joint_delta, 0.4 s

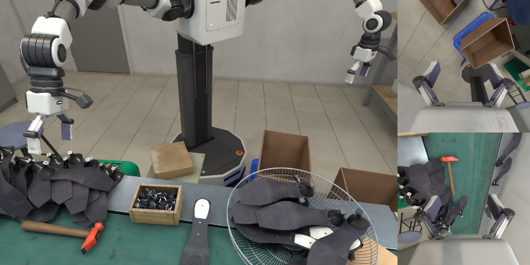R joints 135 61 51 -48 -50 -78, 503 -837 333, 22 -28 -93, 67 -65 36, 96. L joints 117 0 68 0 -49 0, 680 247 261, 0 0 -100, 0 -100 0, 96. Torso joints 706. Camera 1089 -813 716, -66 45 -60, 58 81 -2

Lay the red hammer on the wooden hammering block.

R498501502500504501500 L498500501500504500500 T459
